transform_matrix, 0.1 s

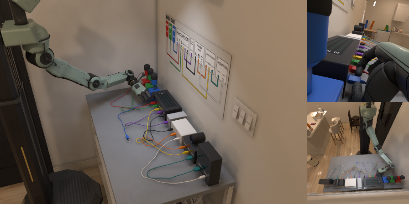R 734 119 829, 45 -38 -81, -13 -92 36, 5, tips 23 38 128, 29 71 131, 8 54 76, -14 52 67. Base. Camera 211 -1566 1894, 26 81 -52, 95 -32 -1
matrix: 0.885 -0.126 0.448 0.734 0.060 -0.924 -0.377 0.119 0.462 0.360 -0.810 0.829; gripper: 0.005; thumb: 0.023 0.038 0.128; index: 0.029 0.071 0.131; middle: 0.008 0.054 0.076; ring: -0.014 0.052 0.067
base: 0.000 0.000 0.000

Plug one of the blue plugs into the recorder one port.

matrix: 0.885 -0.125 0.449 0.735 0.060 -0.924 -0.377 0.119 0.462 0.360 -0.810 0.829; gripper: 0.013; thumb: 0.023 0.033 0.128; index: 0.027 0.078 0.131; middle: 0.008 0.054 0.083; ring: -0.014 0.049 0.074
